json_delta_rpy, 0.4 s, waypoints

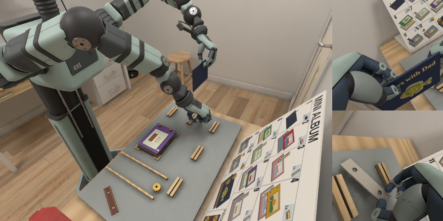R 573 42 40, 0 0 -100, 97 23 0, 8, tips 15 24 91, 15 52 92, 5 38 54, -8 35 48. L 534 207 193, -7 -42 -91, -99 16 0, 0, tips 14 -32 104, 22 -42 105, 4 -44 105, -10 -44 102. Base. Camera 709 -464 534, -37 68 -63, 91 42 -8

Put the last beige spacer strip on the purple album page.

{"right": {"position": {"x": -22.0, "y": -18.7, "z": 26.0}, "rotation": {"roll": 2.6, "pitch": 4.3, "yaw": 17.8}, "grip": 0.00, "thumb": {"thumb_x": -0.2, "thumb_y": 3.4, "thumb_z": -1.6}, "index": {"index_x": 0.5, "index_y": -4.4, "index_z": -2.0}, "middle": {"middle_x": 0.0, "middle_y": -0.5, "middle_z": 0.5}, "ring": {"ring_x": 0.0, "ring_y": -0.1, "ring_z": 0.0}}, "left": {"position": {"x": 0.2, "y": 0.0, "z": -0.2}, "rotation": {"roll": 0.1, "pitch": 0.0, "yaw": 0.0}, "thumb": {"thumb_x": 0.3, "thumb_y": -17.5, "thumb_z": -7.3}, "index": {"index_x": -5.0, "index_y": 10.0, "index_z": -4.9}, "middle": {"middle_x": 0.0, "middle_y": 2.0, "middle_z": -1.0}, "ring": {"ring_x": 0.0, "ring_y": 2.0, "ring_z": -1.0}}, "base": {"forward": 0.0, "left": 0.1, "turn_left": 0.0}}
